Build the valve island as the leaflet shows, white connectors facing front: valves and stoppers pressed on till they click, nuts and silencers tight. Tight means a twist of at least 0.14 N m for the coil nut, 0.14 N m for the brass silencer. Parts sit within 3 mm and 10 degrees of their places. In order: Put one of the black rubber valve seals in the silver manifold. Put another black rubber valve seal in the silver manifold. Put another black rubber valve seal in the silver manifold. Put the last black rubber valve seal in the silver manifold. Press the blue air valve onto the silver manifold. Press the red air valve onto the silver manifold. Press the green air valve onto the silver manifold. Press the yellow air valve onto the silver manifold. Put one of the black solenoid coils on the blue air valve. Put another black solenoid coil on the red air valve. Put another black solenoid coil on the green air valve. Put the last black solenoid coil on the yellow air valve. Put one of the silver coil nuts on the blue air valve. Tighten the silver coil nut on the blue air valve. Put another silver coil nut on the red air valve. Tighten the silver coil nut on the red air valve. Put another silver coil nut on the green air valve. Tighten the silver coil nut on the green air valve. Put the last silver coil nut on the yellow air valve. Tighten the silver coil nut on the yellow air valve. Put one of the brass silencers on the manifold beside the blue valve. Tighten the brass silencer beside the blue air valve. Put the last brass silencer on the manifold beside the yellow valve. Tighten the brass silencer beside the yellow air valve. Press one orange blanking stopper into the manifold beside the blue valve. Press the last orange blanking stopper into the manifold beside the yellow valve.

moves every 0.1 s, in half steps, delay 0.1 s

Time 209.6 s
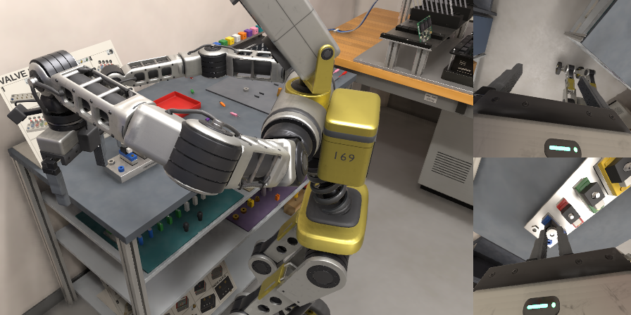C536 R417681516500600500597500525020e484624541 L432625402500600500529500596110e491581362

hold
R500500500498544501500
R500500500498580501500
R500500500500556500500
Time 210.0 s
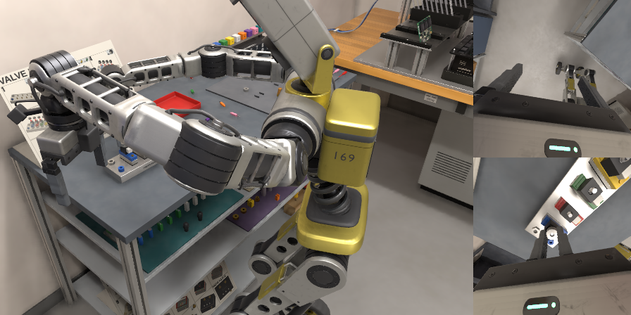C536 R417681516500600500600500502020e484624541 L432625402500600500529500596110e491581362

R500500500500520500500
hold
hold
R500500500500500500514
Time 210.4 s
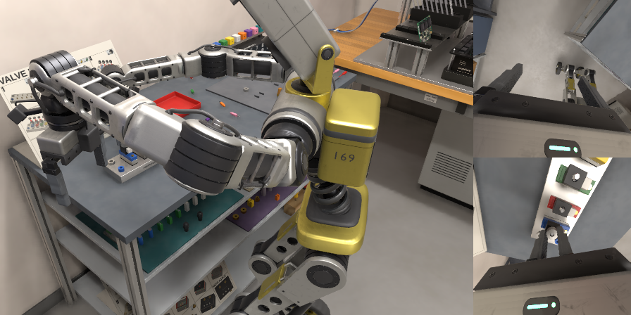C536 R417681516500600500599500485020e484624541 L432625402500600500529500596110e491581362

R500500500500500500509
hold
hold
R500500500500492500500
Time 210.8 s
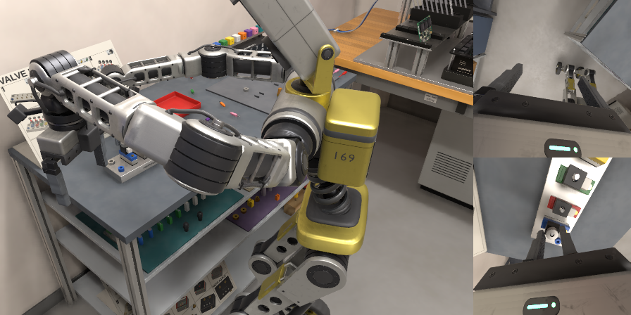C536 R417681516500600500599500485029e484624541 L432625402500600500529500596110e491581362

R500500500500456500500
R501500502500418500500
R500500500500400500500
R500500500500398500500
